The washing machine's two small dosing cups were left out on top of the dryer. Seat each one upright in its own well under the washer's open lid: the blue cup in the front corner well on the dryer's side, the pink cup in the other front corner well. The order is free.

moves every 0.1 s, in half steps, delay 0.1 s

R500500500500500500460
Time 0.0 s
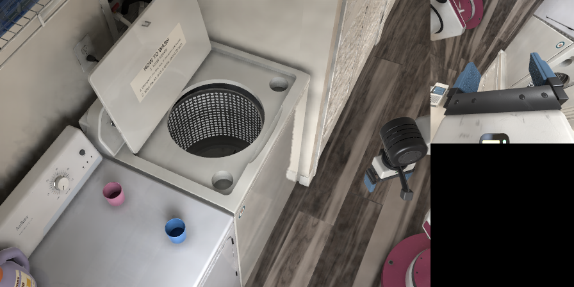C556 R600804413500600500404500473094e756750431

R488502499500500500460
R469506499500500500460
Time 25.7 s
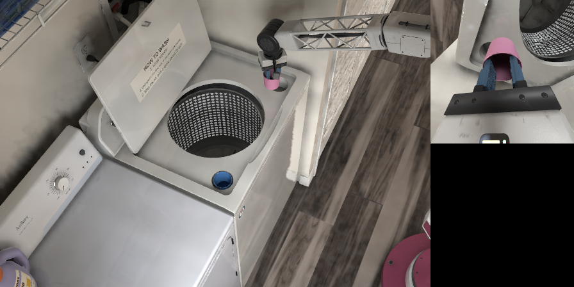C556 R537852565499600499403499477029e656742483

R531520538502494499500
R517512523
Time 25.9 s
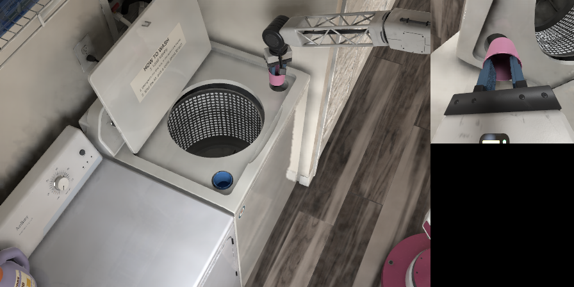C556 R541855570500600500403500474029e657742485

R507508510500498500500
hold
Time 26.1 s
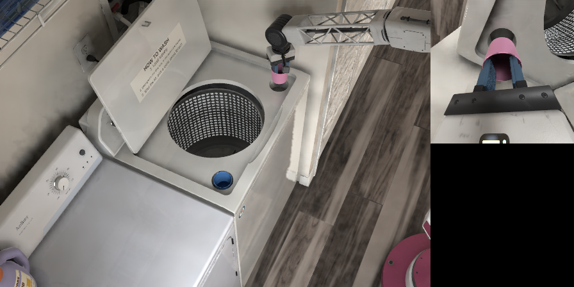C556 R542856572500600500404500473029e657742485

R501500502
hold
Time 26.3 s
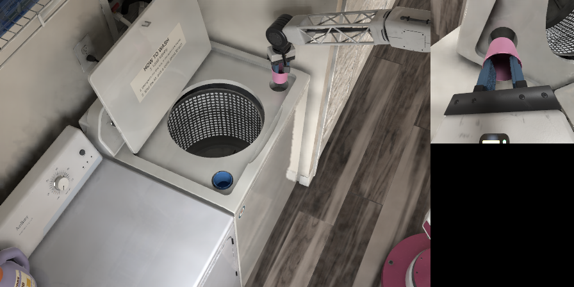C556 R543856572500600500404500472029e657742486

hold
R496520502
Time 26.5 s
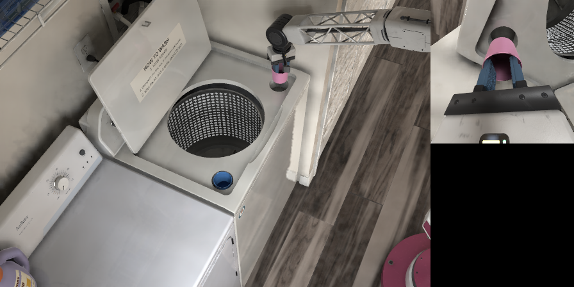C556 R543856573500600500404500472029e657742486

R495542503
R496564502
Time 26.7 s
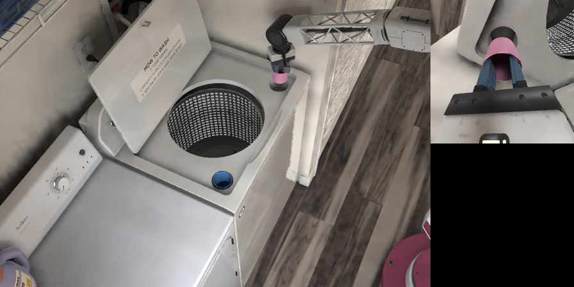C556 R542859573500600500404500472029e655744487

R498568501
R499572498
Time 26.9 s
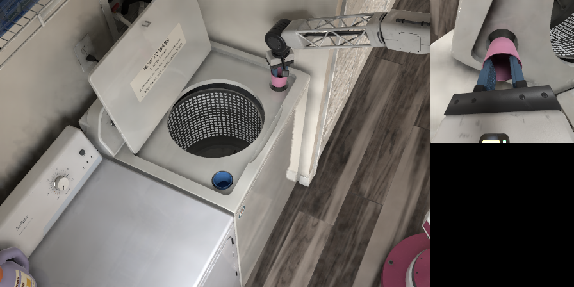C556 R542866573500600500404500473029e653747488

R500566496
R500552496
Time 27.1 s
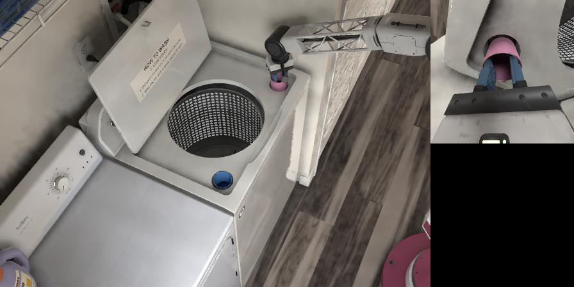C556 R542873573500600500404500473029e651749490

R499538498
R498522501
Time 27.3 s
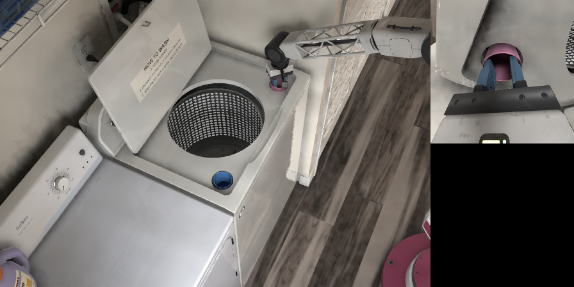C556 R542878572500600500404500473029e650750490

R501512502500500500490
R501510502500500500490
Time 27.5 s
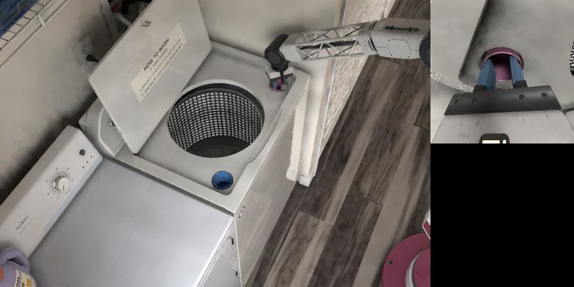C556 R542880572500600500404500472029e650751491

R502512504502500499490
hold
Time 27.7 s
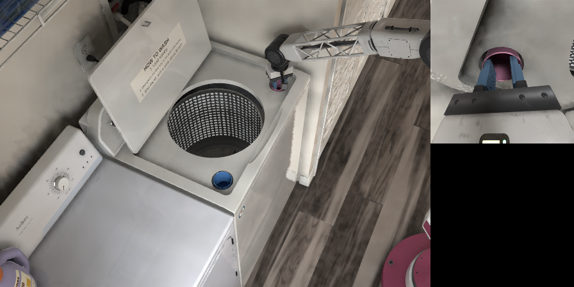C556 R542880572499600499404499472028e650751491

R503510501501500497488
R498496501
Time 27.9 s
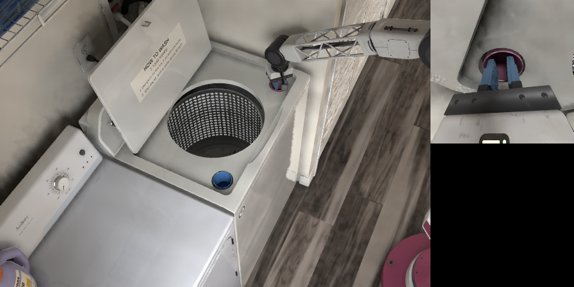C556 R542882573500600500404500472019e649751491

hold
hold
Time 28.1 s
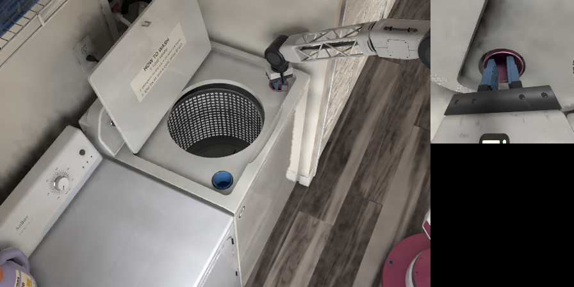C556 R542881573500600500404500472019e649751491

hold
hold
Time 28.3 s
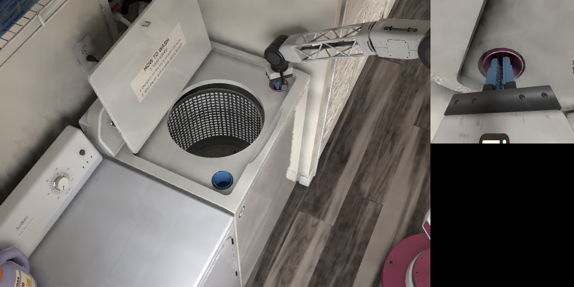C556 R542881573500600500404500472006e649751491

hold
R502484499
R500468500
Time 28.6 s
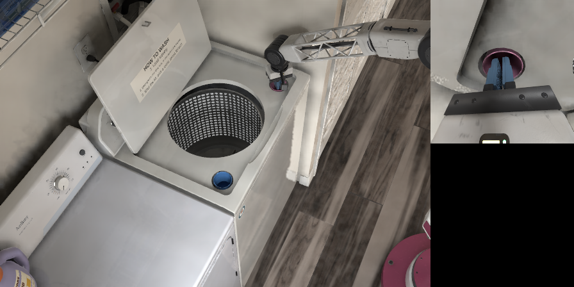C556 R542881573500600500404500472006e649751491

R499446503
R499434503500500500540
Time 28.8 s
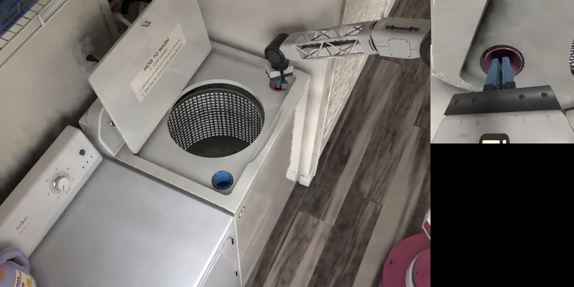C556 R542877573500600500404500472006e651749490

R497420499501500502540
R493416494500500500540
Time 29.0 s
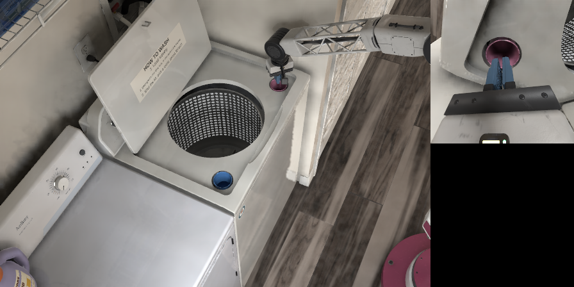C556 R542869573500600500404500472006e653746488

R488414484500500500540
R484420472500500500540
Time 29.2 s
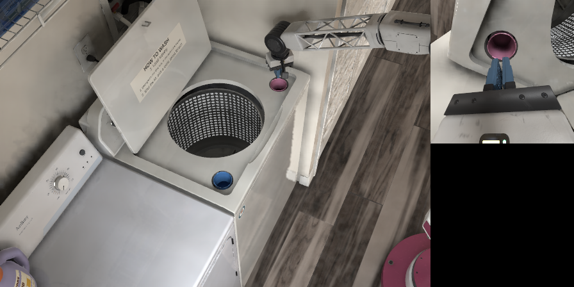C556 R541859572500600500404500472011e655743486

R483430468500500500540
R484446472500500500540
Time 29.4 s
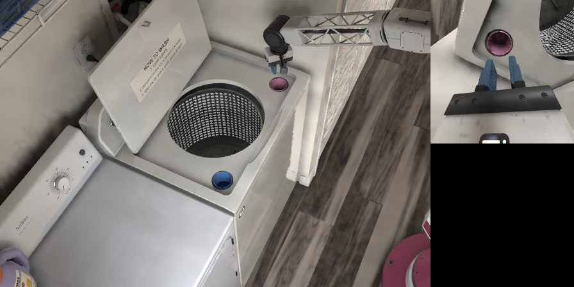C556 R539851569499600500404500472040e657741483

R488464479499500498540
R493478486499500498540
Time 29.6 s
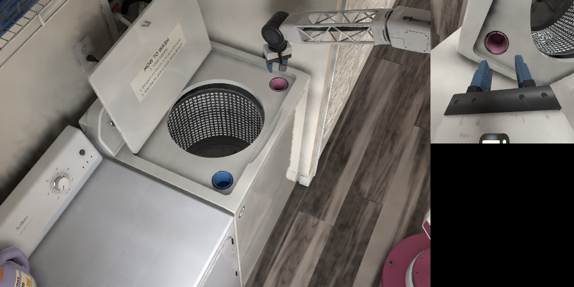C556 R538846566500600500404500472056e657740481

R498490490500500500531
hold
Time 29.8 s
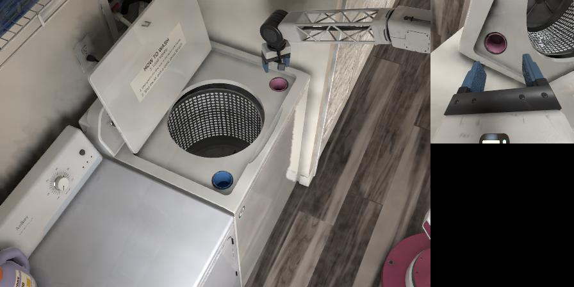C556 R537844565500600500404500472085e657739480

hold
hold
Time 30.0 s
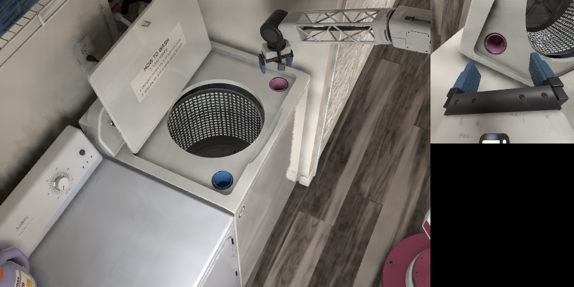C556 R537844564500600500404500472094e657739480

hold
hold
